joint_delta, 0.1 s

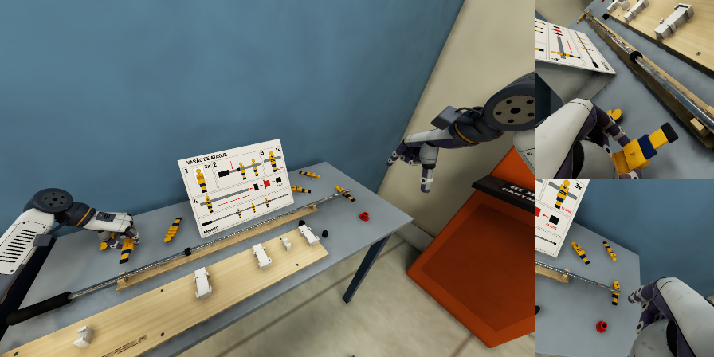R joints 53 74 -12 113 77 -100 26, 468 -414 323, 0 0 -100, 100 0 0, 72, tips 15 -12 123, 15 106 124, 6 44 75, -10 40 66, -21 39 60. L joints 43 50 -23 70 90 -94 -73, 556 399 58, 0 0 -100, -22 98 0, 16, tips 15 -25 124, 15 -68 125, 6 -44 67, -10 -40 60, -21 -40 54. Torso joints 705. Base. Camera 137 -12 574, 81 -11 -57, -13 -99 0

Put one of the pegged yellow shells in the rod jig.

R501500500500500500500499t500500500i500500500m500500500r500500500l500500500 L520505503507505479517485t500496499i500504499m500499500r500499499l500499499 B500500500
